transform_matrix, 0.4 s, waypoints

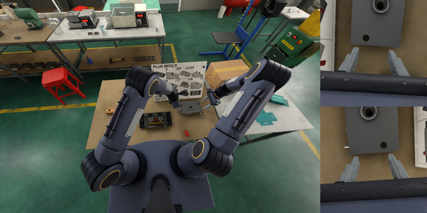R 445 -394 65, 0 38 -93, 100 0 0, 58. L 450 -187 66, 0 -38 -93, -100 0 0, 58. Base. Camera 40 -9 786, 50 -4 -87, -9 -100 0
right matrix: -0.003 1.000 0.000 0.445 0.927 0.003 0.375 -0.394 0.375 0.001 -0.927 0.065; gripper: 0.058
left matrix: 0.001 -1.000 0.001 0.450 -0.926 -0.001 -0.378 -0.187 0.378 0.000 -0.926 0.066; gripper: 0.058
base: 0.000 0.000 0.000

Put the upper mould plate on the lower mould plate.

right matrix: -0.007 1.000 -0.002 0.447 0.928 0.007 0.374 -0.394 0.374 0.001 -0.928 0.031
left matrix: -0.002 -1.000 -0.005 0.448 -0.926 0.004 -0.378 -0.187 0.378 0.004 -0.926 0.032
base: 0.001 0.000 0.000
